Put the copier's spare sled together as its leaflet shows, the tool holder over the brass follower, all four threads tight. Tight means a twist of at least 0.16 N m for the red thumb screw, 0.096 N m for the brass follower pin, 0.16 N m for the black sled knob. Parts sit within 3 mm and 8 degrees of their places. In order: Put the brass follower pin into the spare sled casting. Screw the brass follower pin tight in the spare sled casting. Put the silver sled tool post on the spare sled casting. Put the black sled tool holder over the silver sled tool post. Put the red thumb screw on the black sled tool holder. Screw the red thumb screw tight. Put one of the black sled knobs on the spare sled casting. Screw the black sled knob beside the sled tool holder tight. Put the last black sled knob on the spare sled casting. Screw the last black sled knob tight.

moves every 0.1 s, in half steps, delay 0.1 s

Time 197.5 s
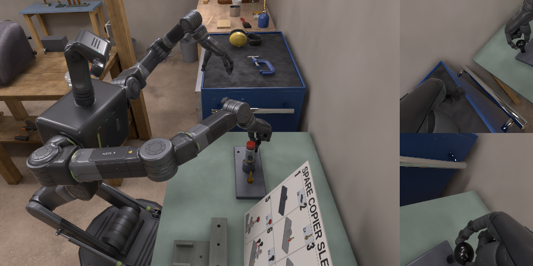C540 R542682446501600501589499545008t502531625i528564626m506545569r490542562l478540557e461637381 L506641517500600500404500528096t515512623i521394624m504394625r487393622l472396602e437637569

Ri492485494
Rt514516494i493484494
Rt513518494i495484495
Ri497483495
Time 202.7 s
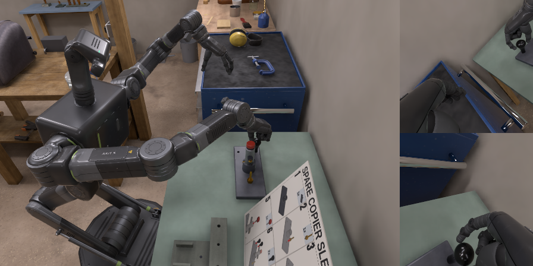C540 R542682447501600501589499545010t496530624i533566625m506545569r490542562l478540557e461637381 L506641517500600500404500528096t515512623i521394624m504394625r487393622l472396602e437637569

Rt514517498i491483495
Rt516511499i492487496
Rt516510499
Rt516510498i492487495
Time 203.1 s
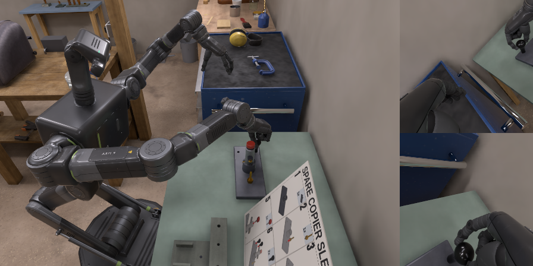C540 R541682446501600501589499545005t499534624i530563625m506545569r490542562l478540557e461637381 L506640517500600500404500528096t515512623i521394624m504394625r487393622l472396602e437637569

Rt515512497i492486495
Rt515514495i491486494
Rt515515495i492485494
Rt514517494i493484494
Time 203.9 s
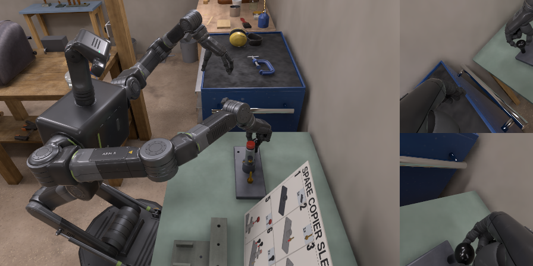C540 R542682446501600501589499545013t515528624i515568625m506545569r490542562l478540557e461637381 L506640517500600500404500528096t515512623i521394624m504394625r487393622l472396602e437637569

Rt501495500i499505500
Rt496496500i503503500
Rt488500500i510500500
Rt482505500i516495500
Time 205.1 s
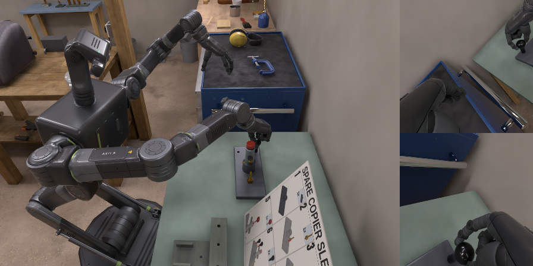C540 R541682446501600501589499545005t500534624i530563625m506545569r490542562l478540557e461637381 L506640517500600500404500528096t515512623i521394624m504394625r487393622l472396602e437637569

Rt515513496i491486494
Rt516515495i492486494
Rt515516494i493485494
Rt513518494i494484494
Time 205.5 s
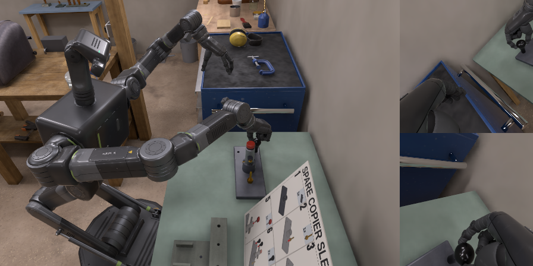C540 R542682447501600501589499545012t507529625i522567625m506545569r490542562l478540557e461637381 L506641517500600500404500528096t515512623i521394624m504394625r487393622l472396602e437637569

R496496498t511519494
Rt509519494i499482495
Rt503497499i499503500
Rt501494499i499506500
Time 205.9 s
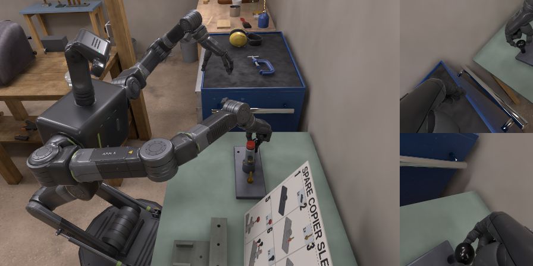C540 R542683447501600501589499545014t516528625i515568625m507545569r490542562l478540557e461637381 L506640517500600500404500528096t515512623i521394624m504394625r487393622l472396602e437637569

Rt498495500i500505500
Rt491498500i507502500
Rt484503500i514496500
Rt482508500i517492500
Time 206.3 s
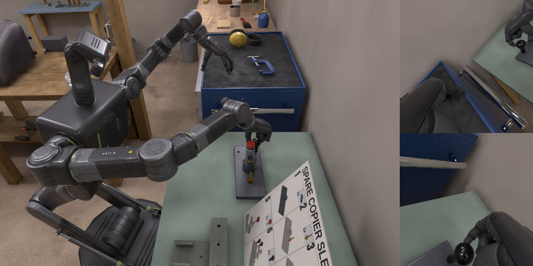C540 R541682447501600501589499545021t511523624i519573625m506545569r490542562l478540557e461637381 L506640517500600500404500528096t515512623i521394624m504394625r487393622l472396602e437637569

Rt488510500i512491500
Rt499512500i503489499
Rt509516499i494485497
Rt514517498i491483495
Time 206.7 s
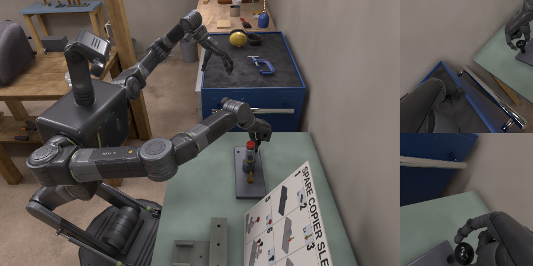C540 R541682447501600501589499545005t497533624i533562625m506545569r490542562l478540557e461637381 L506641517500600500404500528096t515512623i521394624m504394625r487393622l472396602e437637569

Rt516511499i492487496
Ri492487495
Rt515511498i491487495
Rt515513496i491487494
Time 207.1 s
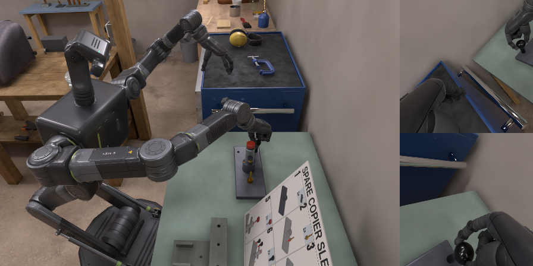C540 R542682446501600501589499545007t501532625i530563626m506545569r490542562l478540557e461637381 L506641517500600500404500528096t515512623i521394624m504394625r487393622l472396602e437637569

Rt515514495i491486494
Rt515516494i492485494
Rt514517494i494484494
Rt513518494i496483495
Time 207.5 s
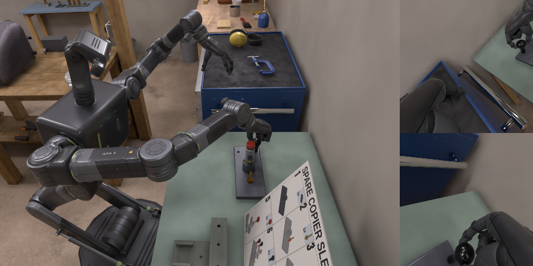C540 R542683447501600501589499545012t509528624i520567625m506545569r490542562l478540557e461637381 L506641517500600500404500528096t515512623i521394624m504394625r487393622l472396602e437637569

hold
Rt503499499i497502500
Rt501495500i498505500
Ri499505500
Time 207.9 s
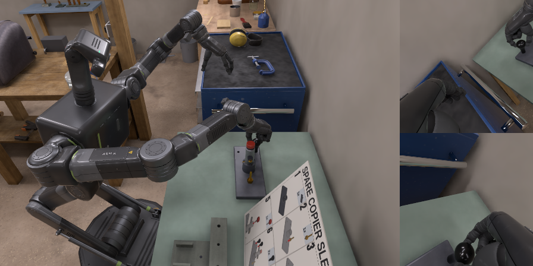C540 R542683446501600501589499545015t516527624i515570626m507545569r490542562l478540557e461637381 L506640517500600500404500528096t515512623i521394624m504394625r487393622l472396602e437637569

Rt494497500i504503500
Rt487501500i512499500
Rt482506499i517494499
Rt484509499i515491499
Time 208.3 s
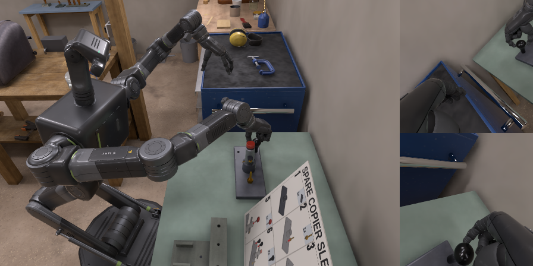C540 R541682447501600501589499545020t507524624i522572626m506545569r490542562l478540557e461637381 L506640517500600500404500528096t515512623i521394624m504394625r487393622l472396602e437637569

Rt494511500i507490499
Rt505514500i497487498
Rt513517499i491483496
Rt516511499i491487496
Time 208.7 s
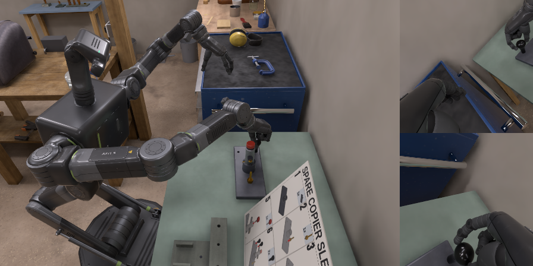C540 R541682447501600501589499545004t497534624i532562625m506545569r490542562l478540557e461637381 L506641517500600500404500528096t515512623i521394624m504394625r487393622l472396602e437637569

hold
Rt516511498i492487495
Rt515513497i492487495
Rt515514495i492486494
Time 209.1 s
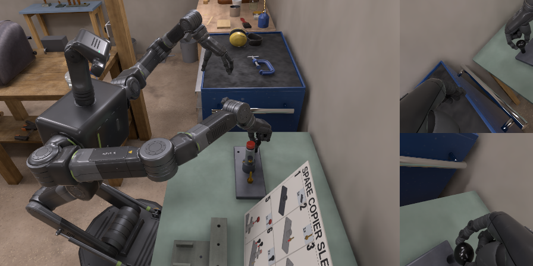C540 R542682446501600501589499545008t502531625i528564626m506545569r490542562l478540557e461637381 L506641517500600500404500528096t515512623i521394624m504394625r487393622l472396602e437637569

Rt515515495i492485494
Rt514517494i493484494
Rt513518494
Ri498483495
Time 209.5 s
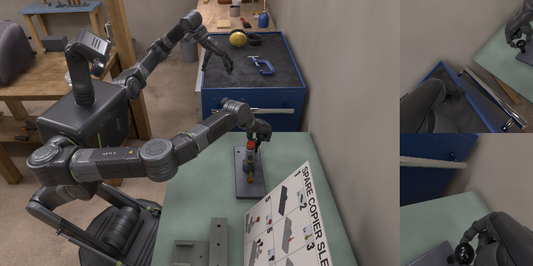C540 R542683447501600501589499545013t511528625i518568625m506545569r490542562l478540557e461637381 L506641518500600500404500528096t515512623i521394624m504394625r487393622l472396602e437637569

Rt504499499i497501500
Rt502497499i498504500
Rt502495500i499505500
Rt498496500i501503500
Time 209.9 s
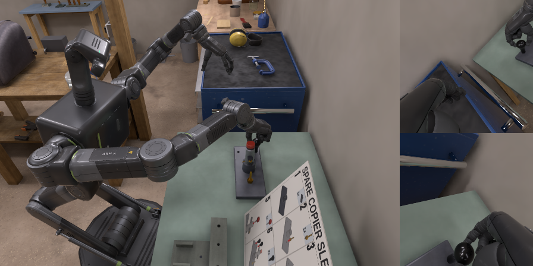C540 R541682446501600501589499545018t515525624i514571625m507545569r490542562l478540557e461637381 L506640517500600500404500528096t515512623i521394624m504394625r487393622l472396602e437637569

Rt490499500i508500500
Rt483504500i515496500
Rt482509500i517492500
Rt490510500i511491500
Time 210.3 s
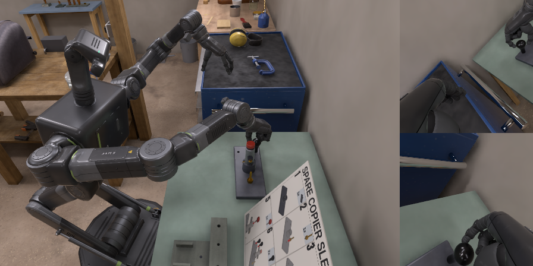C540 R541682447501600501589499545018t503524624i526571626m506545569r490542562l478540557e461637381 L506641517500600500404500528096t515512623i521394624m504394625r487393622l472396602e437637569

Rt501513499i500488498
Rt511516498i492484496
Rt514517497i491483494
Rt516511499i493487496
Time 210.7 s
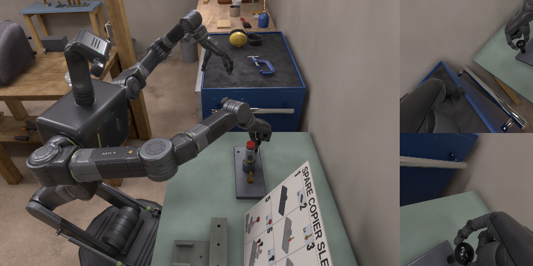C540 R541682447500600501589499545004t498534624i531562625m506545569r490542562l478540557e461637381 L506641517500600500404500528096t515512623i521394624m504394625r487393622l472396602e437637569

Ri493487495
Rt516511498i492487495
Rt516512496i491486494
Rt516514495i491486494
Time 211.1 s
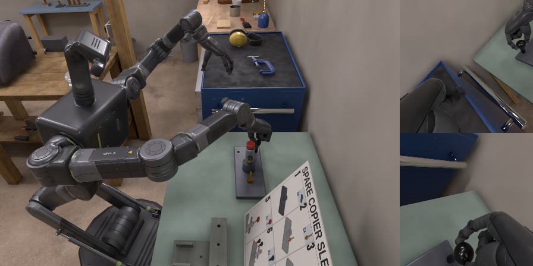C540 R542682446501600501589499545008t502532625i529564626m506545569r490542562l478540557e461637381 L506640517500600500404500528096t515512623i521394624m504394625r487393622l472396602e437637569

Rt515515494i491485494
Rt514517494i493484494
hold
Rt510519494i499483495
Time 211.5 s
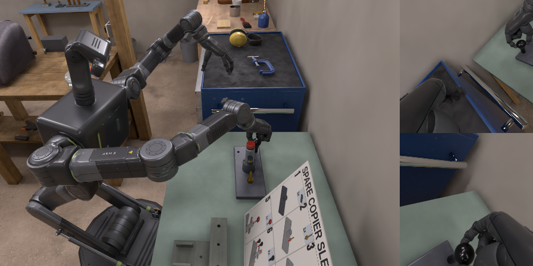C540 R542683447501600501589499545014t512528624i517568625m506545569r490542562l478540557e461637381 L506641517500600500404500528096t515512623i521394624m504394625r487393622l472396602e437637569

Rt503498499i498503500
Rt502495499i498505500
Rt500495500i499505500
Rt493498500i505502500
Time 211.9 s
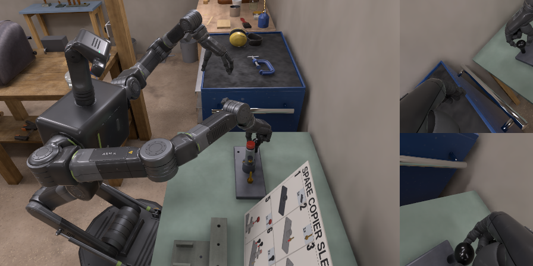C540 R541682447501600501589499545019t516524624i514572625m507545569r490542562l478540557e461637381 L506640517500600500404500528096t515512623i521394624m504394625r487393622l472396602e437637569

Rt485502500i513498500
Rt482507500i518493500
Rt486510500i514491500
Rt496511500i504490499
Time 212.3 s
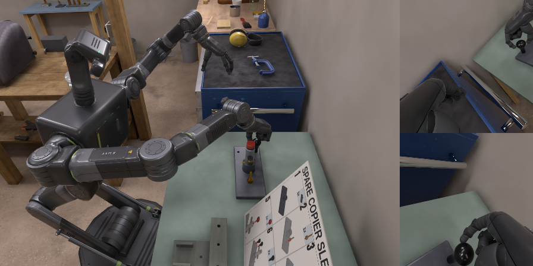C540 R541682447501600501589499545015t499526624i530569625m506545569r490542562l478540557e461637381 L506641517500600500404500528096t515512623i521394624m504394625r487393622l472396602e437637569

R496498498t508515499i495486497
Rt514517498i491483495
Rt516511499i492487496
hold
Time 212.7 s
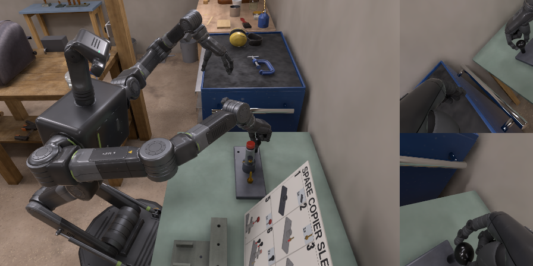C540 R541682446501600501589499545004t498535624i531562625m506545569r490542562l478540557e461637381 L506641517500600500404500528096t515512623i521394624m504394625r487393622l472396602e437637569

Rt516511498i492487495
Rt515512496i492486494
Rt515514496i491486494
Rt515515495i492485494
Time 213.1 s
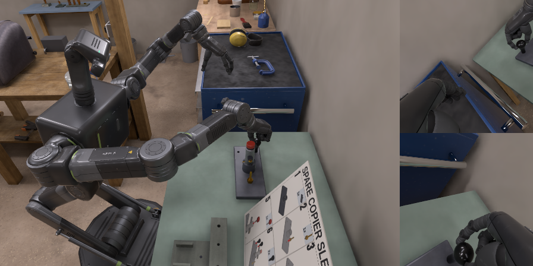C540 R542682446501600501589499545009t504531624i527565625m506545569r490542562l478540557e461637381 L506641517500600500404500528096t515512623i521394624m504394625r487393622l472396602e437637569

Rt515516494i493484494
R496496498i495483494
Rt512519494i497482495
Rt504499500i496501500
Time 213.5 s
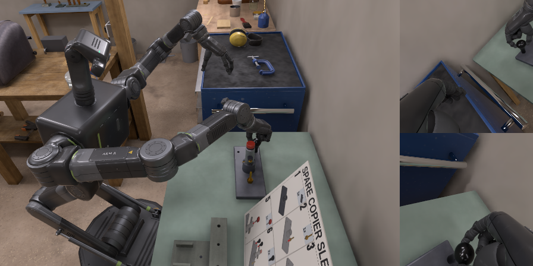C540 R542683447501600501589499545014t513528624i517568625m506545569r490542562l478540557e461637381 L506641517500600500404500528096t515512623i521394624m504394625r487393622l472396602e437637569

Rt502496499i498504500
Rt501495500i499505500
Rt497496500i503503500
Rt489500500i511500500
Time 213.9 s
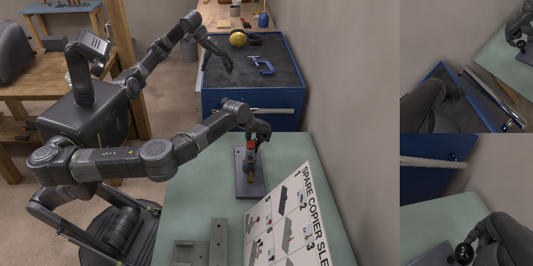C540 R541682447501600501589499545020t516524624i514573625m507545569r490542562l478540557e461637381 L506640517500600500404500528096t515512623i521394624m504394625r487393622l472396602e437637569

Rt482505500i516495500
Rt482509500i516491500
Rt491510500i508490499
Rt503514500i498487498
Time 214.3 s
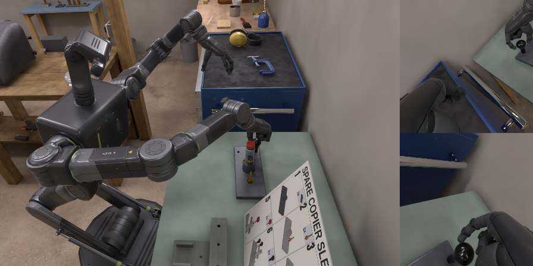C540 R541682447501600501589499545013t496528624i532567626m506545569r490542562l478540557e461637381 L506641517500600500404500528096t515512623i521394624m504394625r487393622l472396602e437637569

Rt513517498i492484495
Rt514517497i491484494
Rt516511499i493488496
Rt516510499i492488496
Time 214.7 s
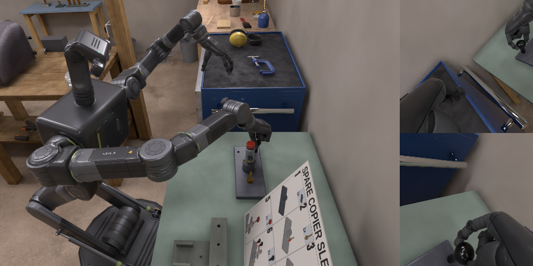C540 R541683446500600501589499545003t498535624i531561625m506545569r490542562l478540557e461637381 L506641517500600500404500528096t515512623i521394624m504394625r487393622l472396602e437637569

Rt517511497i492488495
Rt516513496i492487494
Rt515515495i492486494
Rt514516494i492485494
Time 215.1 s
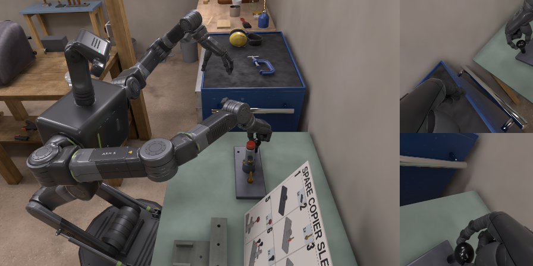C540 R542683446501600501589499545010t506530625i526565625m506545569r490542562l478540557e461637381 L506641517500600500404500528096t515512623i521394624m504394625r487393622l472396602e437637569

Rt513518494i493484495
hold
Rt509519493
Rt502497499i498503500
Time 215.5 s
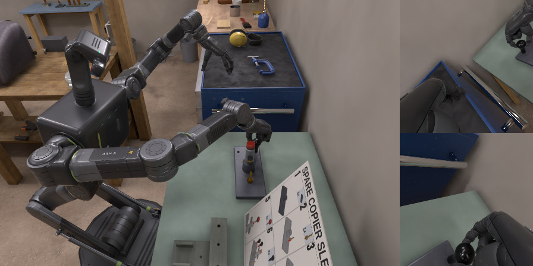C540 R542683447501600501589499545013t515528625i516568625m506545569r490542562l478540557e461637381 L506640517500600500404500528096t515512623i521394624m504394625r487393622l472396602e437637569

Rt500494499i498506500
Rt498495500i500505500
Rt491498500i507502500
Rt484503500i514497500
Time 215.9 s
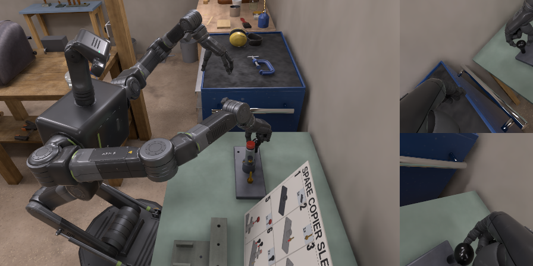C540 R541682447501600501589499545021t515523624i515573625m506545569r490542562l478540557e461637381 L506640517500600500404500528096t515512623i521394624m504394625r487393622l472396602e437637569

Rt481508500i517492500
Rt487510500i512491500
Rt498512500i502489499
Rt510516499i494485496
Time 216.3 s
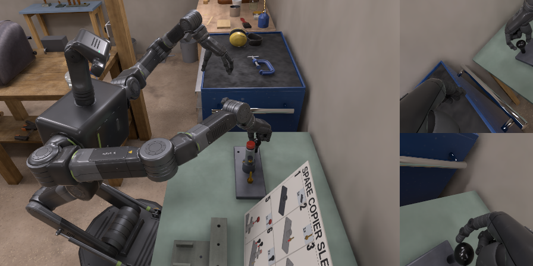C540 R541682447501600501589499545010t495530624i533565626m506545569r490542562l478540557e461637381 L506641517500600500404500528096t515512623i521394624m504394625r487393622l472396602e437637569

Rt514517497i490483494
Rt516511499i492487496
Rt516510499
Rt516511498i493487495
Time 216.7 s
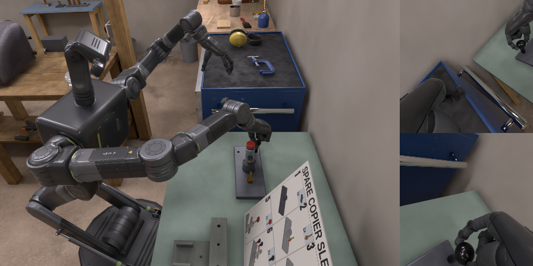C540 R541683446501600501589499545006t500533624i530563625m506545569r490542562l478540557e461637381 L506640517500600500404500528096t515512623i521394624m504394625r487393622l472396602e437637569

Rt515513496i492486494
Rt515514495i491486494
Rt515515495i492485494
Rt513517494i493484494
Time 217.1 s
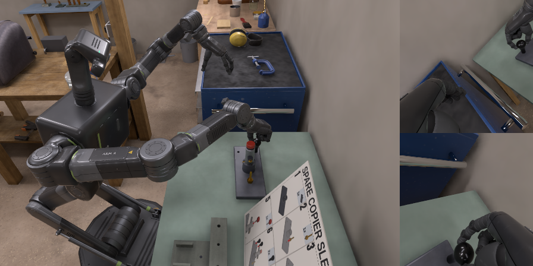C540 R542683446501600501589499545011t507529624i523566626m506545569r490542562l478540557e461637381 L506641517500600500404500528096t515512623i521394624m504394625r487393622l472396602e437637569

Rt512518494
hold
Rt504498499i498502500
Rt502495499i498505500
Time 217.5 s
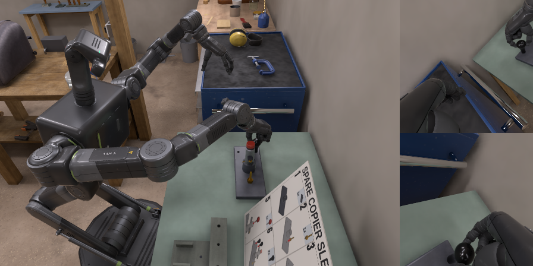C540 R542683446501600501589499545013t515528624i516568625m506545569r490542562l478540557e461637381 L506640517500600500404500528096t515512623i521394624m504394625r487393622l472396602e437637569

Rt501495500i498505500
Rt495497500i504503500
Rt487501500i512499500
Rt482507500i517494500
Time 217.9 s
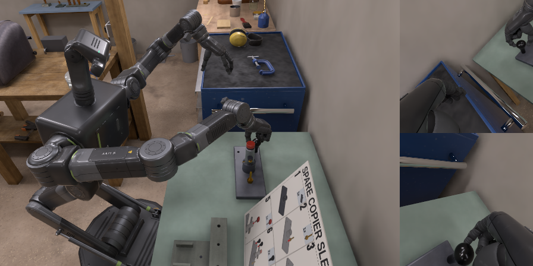C540 R541682447501600501589499545021t513523624i517573625m506545569r490542562l478540557e461637381 L506640517500600500404500528096t515512623i521394624m504394625r487393622l472396602e437637569

Rt484509500i515491500
Rt494511500i506490499
Rt505514499i496487497
Rt513517498i491483495
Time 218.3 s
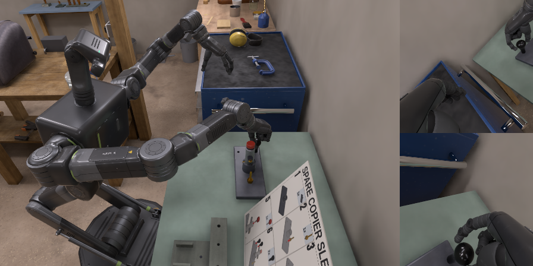C540 R541682447501600501589499545006t496532624i533563625m506545569r490542562l478540557e461637381 L506641517500600500404500528096t515512623i521394624m504394625r487393622l472396602e437637569

Rt516511499i492487496
hold
Rt515511498i492487495
Rt515513497i492487495
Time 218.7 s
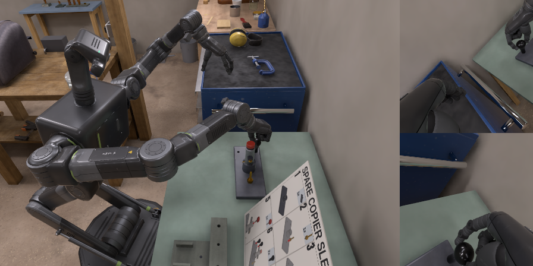C540 R542682446501600501589499545007t501532625i530563625m506545569r490542562l478540557e461637381 L506640517500600500404500528096t515512623i521394624m504394625r487393622l472396602e437637569

Rt515514495i491486494
Rt515515495i491485494
Rt514516494i492484494
R496496498t513518494
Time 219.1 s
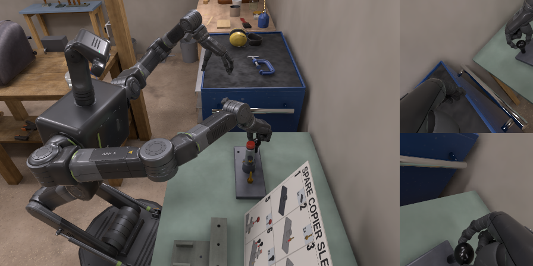C540 R542683447501600501589499545012t508528625i521567625m506545569r490542562l478540557e461637381 L506641517500600500404500528096t515512623i521394624m504394625r487393622l472396602e437637569

Ri498483495
Rt504500499i497501500
Rt502497499i498504500
Rt501495500i498505500
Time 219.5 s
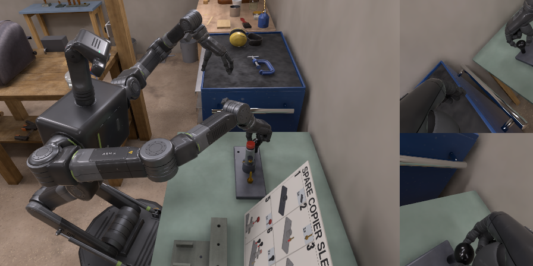C540 R542683447501600501589499545015t515526624i515569625m506545569r490542562l478540557e461637381 L506640517500600500404500528096t515512623i521394624m504394625r487393622l472396602e437637569

Rt497496500i501504500
Rt490499500i509501500
Rt483504500i515496500
Rt483509500i517491500
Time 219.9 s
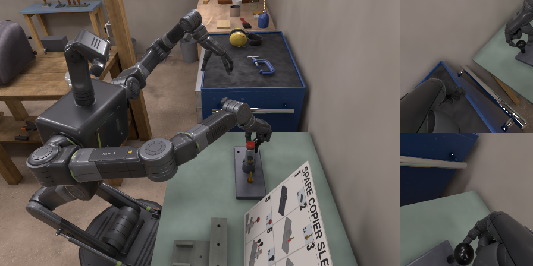C540 R541682447501600501589499545021t509523624i520573625m506545569r490542562l478540557e461637381 L506640517500600500404500528096t515512623i521394624m504394625r487393622l472396602e437637569

Rt489510500i510490500
Rt501513499i500488498
Rt511516499i493485496
Rt514517497i491483494
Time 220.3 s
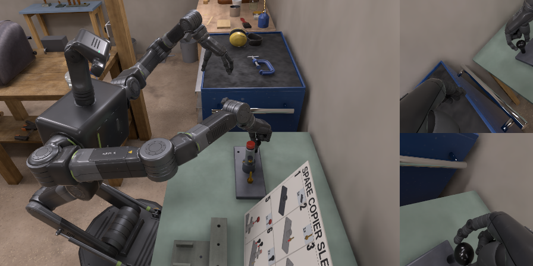C540 R541683446501600501589499545004t497534624i532562625m506545569r490542562l478540557e461637381 L506641517500600500404500528096t515512623i521394624m504394625r487393622l472396602e437637569

Rt516511499i492487496
hold
Rt516511498i491487495
Rt516513496
